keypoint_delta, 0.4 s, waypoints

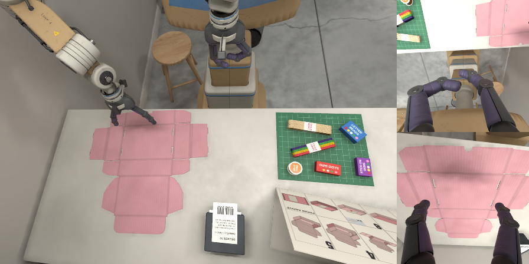R -337 659 291, 0 98 -21, 100 -1 -2, 126, tips 0 -74 146, 0 74 147. L 6 485 376, 0 100 0, -100 0 8, 0, tips 0 0 146, 0 -11 108. Base. Camera 1573, -14 93 34, 99 15 0

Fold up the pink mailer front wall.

R480567475500497487500498489 L500500500t500500500i500500501 B500500500
